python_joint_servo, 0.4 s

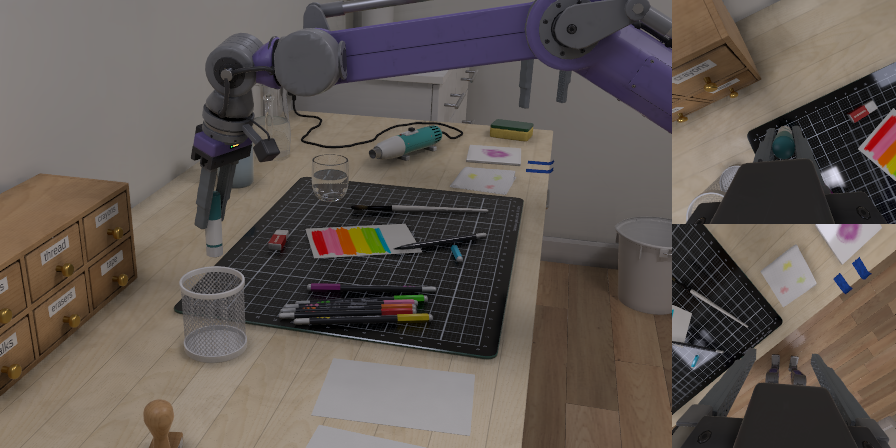R joints -23 32 92 -3 83 23, 534 55 208, 0 0 -100, 0 -100 0, 80. L joints 48 56 95 12 70 -25, 496 723 116, 25 12 -96, 42 -91 0, 23. Torso joints 290. Camera -539 1100 551, 80 -46 -38, -49 -87 1
right.servo_j([-0.398, 0.557, 1.612, -0.052, 1.449, 0.401])
right.gripper.move(0.080)
left.servo_j([0.837, 0.974, 1.660, 0.214, 1.228, -0.433])
left.gripper.move(0.023)
torso.move(0.290)

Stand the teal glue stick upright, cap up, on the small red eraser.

left.servo_j([0.833, 0.961, 1.653, 0.213, 1.225, -0.428])
left.gripper.move(0.000)
